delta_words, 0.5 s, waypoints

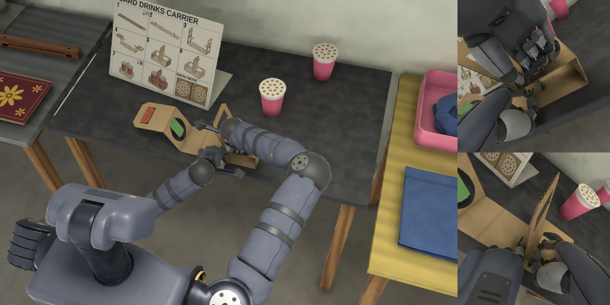R -41 1250 886, -13 97 -22, 32 25 91, 0, tips 32 78 94, 29 110 122, 5 40 64, -10 37 59, -22 37 54. L -91 1305 893, 3 99 17, -13 17 -98, 0, tips 33 -78 94, 29 -110 121, 5 -40 64, -10 -38 59, -22 -38 55. Base. Camera 2104, -4 81 59, 100 4 0

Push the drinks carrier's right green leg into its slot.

R right 1 down 7 away 1 tipnear 1t500498504i501499500m500500500r500500501l500500500 L down 3 away 1 tipaway 0t500500501i500503502m500500500r500500500l500500500 B500500500
